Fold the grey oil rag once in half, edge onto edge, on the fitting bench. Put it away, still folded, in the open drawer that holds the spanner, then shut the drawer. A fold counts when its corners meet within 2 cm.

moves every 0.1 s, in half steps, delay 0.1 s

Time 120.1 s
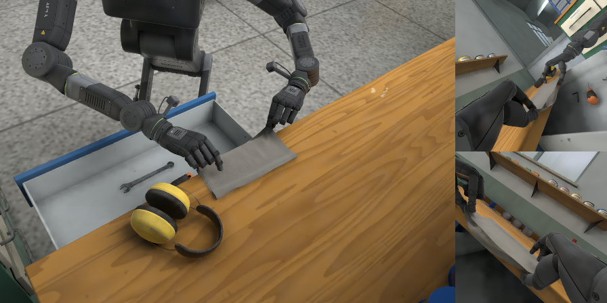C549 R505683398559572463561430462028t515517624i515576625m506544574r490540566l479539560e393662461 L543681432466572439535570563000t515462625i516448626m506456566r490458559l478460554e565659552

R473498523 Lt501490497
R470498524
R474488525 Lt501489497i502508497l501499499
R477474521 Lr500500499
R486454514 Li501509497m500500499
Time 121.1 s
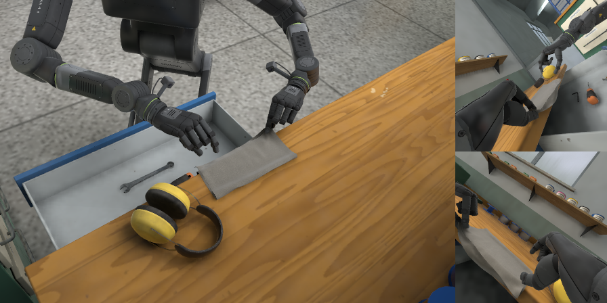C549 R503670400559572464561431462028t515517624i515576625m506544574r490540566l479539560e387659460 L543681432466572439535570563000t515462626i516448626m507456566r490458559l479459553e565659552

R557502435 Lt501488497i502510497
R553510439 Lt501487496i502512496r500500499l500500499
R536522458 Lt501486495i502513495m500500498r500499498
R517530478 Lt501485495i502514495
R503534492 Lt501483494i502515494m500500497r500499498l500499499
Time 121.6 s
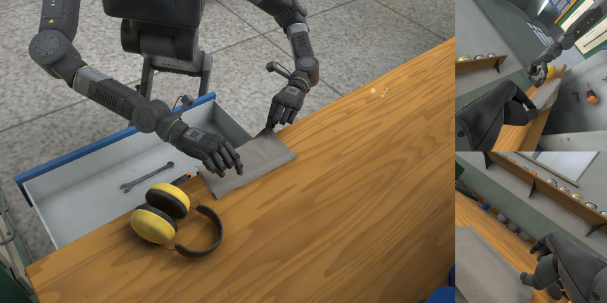C549 R516672387559572464561431462028t515517624i515576625m506544574r490540566l479539560e404646452 L543681432466572439534570563000t515462626i516447626m507456566r490458558l478459553e565659552

R498528498 Li503516494m500499498l500499499
R505518497 L498498498
R513508492 Ll500500499
R518502486 Lt501487496i501512496r500500499
R518502484t500498501 Lt500490497i500509497l501500500
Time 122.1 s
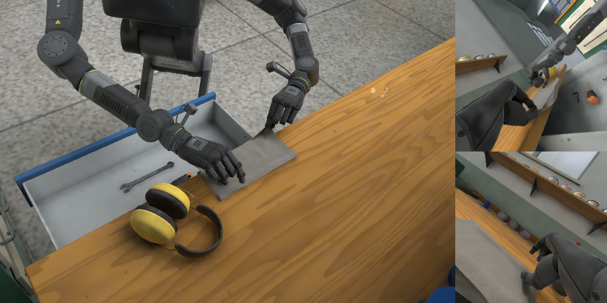C549 R518677385559572464561430462026t515519624i515576625m506544574r490540566l479539560e409647452 L543681432467572439535570563000t516462626i518448626m506455563r490457557l478458551e565659552

R520502487t500497501 Lm500501502r500500501l501501501
R520500487 Lt501489497r500501502l501501502
R520502487t500496500 Lm500501503
R518500488t500495500 Li501510497
R511500493t500495500 Lm500500501
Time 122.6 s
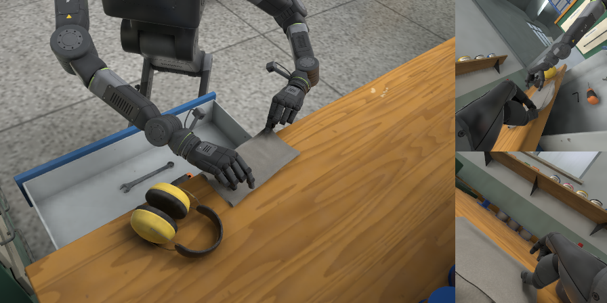C549 R523677382559572464561431462025t515520624i515576625m506544574r490540566l479539560e417642451 L543681432466572439535570563000t515461626i517447626m506456566r490458558l479459553e565659552

R503500496t500494501
Lt501488496i502511496
Lm500500499
hold
R498496500t500494500 Lt501490497i501510497
R496480501 Lm500500501r500500501
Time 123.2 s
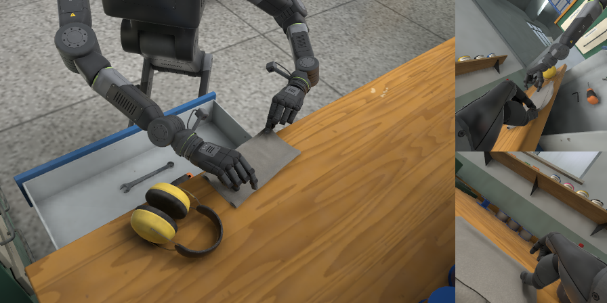C549 R524677381559572464561431462027t515518625i515576625m506544574r490540566l479539560e420640451 L543681432466572439535570563000t514461625i516447626m506456565r490458558l479459553e565659552

R487470508 Li502510497l500500501
R470472524t500499500
R459488535t500503500 Li502510497
R461506531t500504500 Lt501489497
R473520523
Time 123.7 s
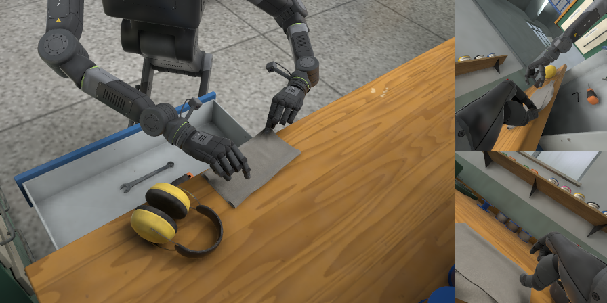C549 R519672386559572463561431462031t515514625i515576625m506544574r490540566l479539560e410645452 L543681432466572439535570563000t515461626i517447626m506456566r490458559l478459554e565659552

R488526511t500502500
R495522505 Li501511496m500500499r500500499l500500499
R489514507
R482504512 Lt501488496
R480502513
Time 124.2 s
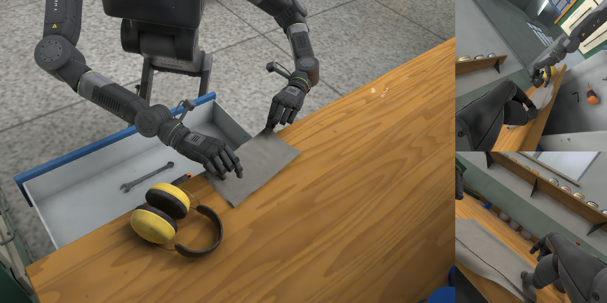C549 R515677389559572463561430462025t515520624i515576625m506544574r490540566l479539560e405652454 L543681432466572439535570563000t514461626i516446626m506456566r490458558l478459553e565659552

R480500513t500496500 Li502512496
R480500513 Lt501490497i502510497
R484492512t500495500
R491474507 Lm500500501r500500501l501500501
R488460511t500496500 Lt501490497
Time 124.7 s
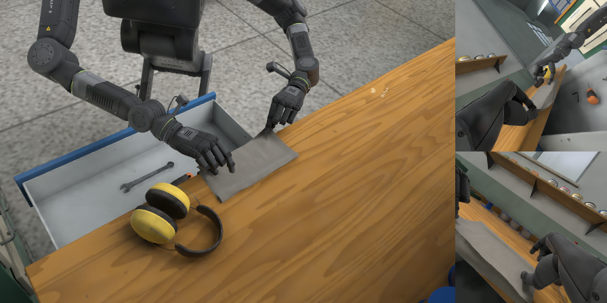C549 R511676393559572463561431462028t515517624i515576625m506544574r490540566l479539560e400655456 L543681432466572439535570563000t514461625i517447626m506456565r490458558l478459553e565659552

R472462528t500500501
R451478548t500501500 Li501510497
R439494560t500502500
R444508559 Lt501489497
R460526539 Li501511497
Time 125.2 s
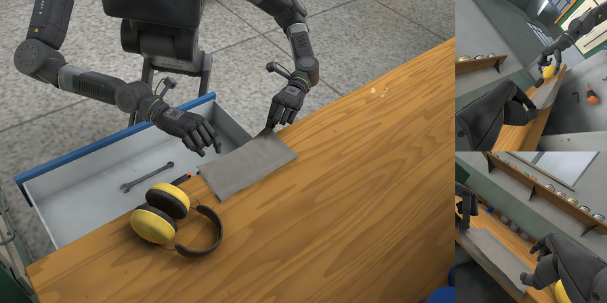C549 R503671401559572463561431462029t515516624i515576625m506544574r490540566l479539560e389660461 L543681432466572439535570563000t514461625i517447626m506456566r490458559l479459554e565659552

R479532521 Lt501490497i501510497
R491522507
hold
hold
Li502510497
R498500498t500498500i500502500 Lt501489497
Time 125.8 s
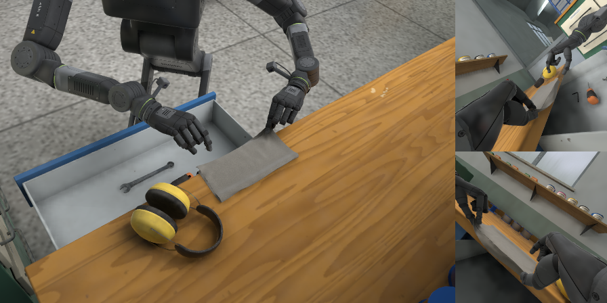C549 R498676407559572463561430462028t515517624i515576625m506544574r490540566l479539560e383665466 L543681432466572439535570563000t514461626i516447626m506456566r490458559l479459554e565659552

R499514496t500495500i500506500 Li502511497
R501530492 Lr499500499l500500499
R506544489 Lm500500499
R508548483 Lt501490497i501510497
R513536480
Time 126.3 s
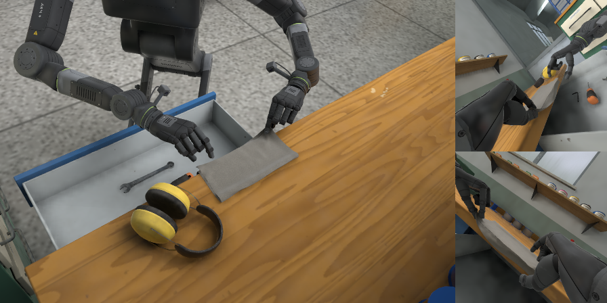C549 R498682405559572463561431462036t515512624i515582625m506544574r490540566l479539560e385666467 L543681432466572439535570563000t515461626i517446626m506456566r490458558l478459553e565659552

R517518476 Lm500500501r500500501l501500501
R520504472
R520500472
R518500474
R517498478
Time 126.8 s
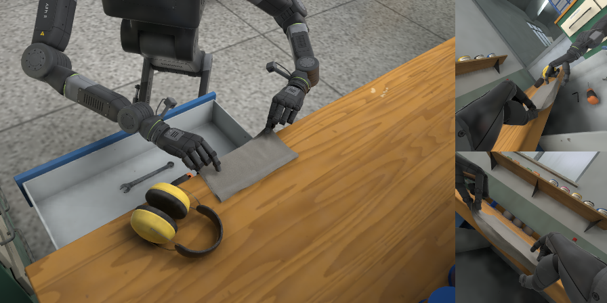C549 R503686399559572464561431462036t515512624i515582625m506544574r490540566l479539560e391664463 L543681432466572439535570563000t514461626i516447626m506456567r490458559l479459554e565659552

R510494483
R503490492
R496486499 Li502510497
R493484505 Li502511497
R493484507
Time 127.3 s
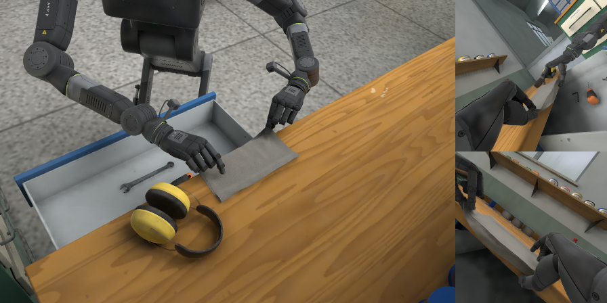C549 R505685397559572464561430462037t515510624i515582625m506544574r490540566l479539560e394661461 L543681432466572439535570563000t514461626i516447626m506456567r490458559l479459554e565659552

R493484507
R493480505 Lr500500499
R496480501 Li501510497
R498484500
hold
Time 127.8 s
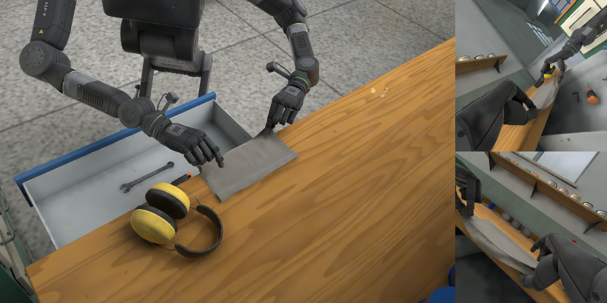C549 R504680398559572463561430462037t515511624i515582625m506544574r490540566l479539560e392661461 L543681432466572439535570563000t514461626i517446626m506456567r490458559l479459554e565659552

Lr500500501
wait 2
R496500501t500506500i500495500
Rt500507500
R494498501i500495500
R494496501t500504500i500495500
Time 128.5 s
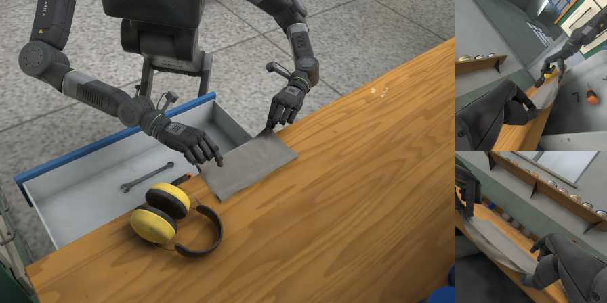C549 R504680399559572463561430462033t515514624i515580625m506544574r490540566l479539560e391661461 L543681432466572439535570563000t514461626i516447626m506456567r490458560l479459554e565659552

Rt500503500i500495500
R496498501t500503500i500495500
R496498499t500504500i500495500 Li502510497
R496498499t500504500i500496500 Lr500500499
R496498499t500504500i500496500
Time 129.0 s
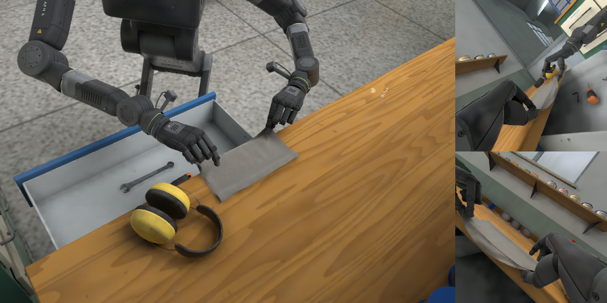C549 R503679399559572463561431462022t515521624i515572625m507544574r490540566l479539560e390661461 L543681432466572439535570563000t514461626i516447626m506456567r490458560l479459554e565659552

R496498499t500504500i500496500
R496498499t500504500i500496500 Li501511497
R496498499t499504500i500495500
R496500499t499504500i500495500 Lt501489496m500500499l500500499
R496502499t499505500i500495500 Lt501490497i501510497
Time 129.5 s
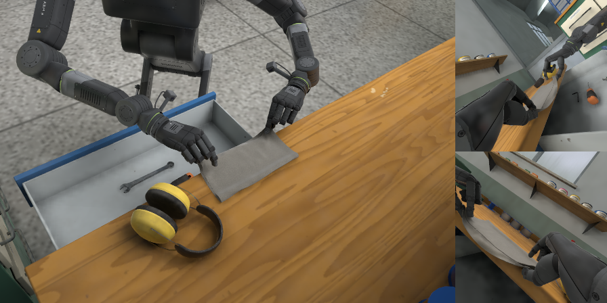C549 R503679399559572463561430462014t515526624i515566625m507544574r490540566l479539560e390660461 L543681432466572439535570563000t514461626i517446626m506456567r490458559l479459554e565659552

R496504499t500505500i500495500 Li502510497
R496504499t500505500i500495500 Lm500500501
R494504499t501505500i501495500 Ll500500501
R494504501t500505500i500495500 Li501510497
R494504501t500505500i501495500
